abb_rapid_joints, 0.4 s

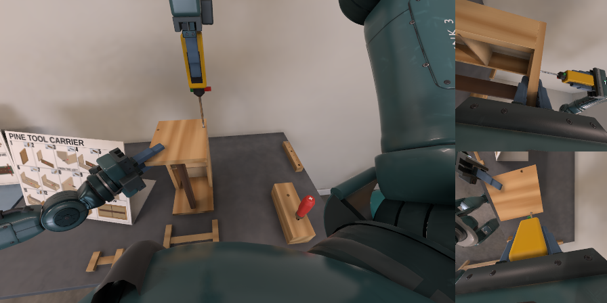R joints 128 25 -106 74 -58 102 -23, 492 -144 469, -1 -1 -100, 94 -34 0, 42. L joints 82 48 -110 118 95 21 -111, 451 -6 292, 41 -91 0, 0 0 100, 15. Torso joints 480. Base. Head -26 45. Camera 103 -36 591, 64 -31 -70, -44 -90 0
T_ROB_R: MoveAbsJ [127.8,25.2,-105.6,73.6,-58.0,101.8,-23.2], vmax, fine, tool0;
T_ROB_R: g_MoveTo 41.8;
T_ROB_L: MoveAbsJ [82.4,48.0,-109.9,117.8,95.3,21.4,-111.0], vmax, fine, tool0;
T_ROB_L: g_MoveTo 14.8;
Set_torso [480.2];
Set_base [0.0,0.0,0.0];
Set_head [-25.8,44.8];

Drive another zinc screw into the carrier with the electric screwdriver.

T_ROB_R: MoveAbsJ [127.5,25.4,-105.7,74.1,-58.2,101.3,-23.0], vmax, fine, tool0;
T_ROB_R: g_MoveTo 31.8;
T_ROB_L: MoveAbsJ [82.3,48.0,-110.0,117.6,95.0,21.4,-110.7], vmax, fine, tool0;
T_ROB_L: g_MoveTo 0.0;
Set_head [-25.7,44.8];
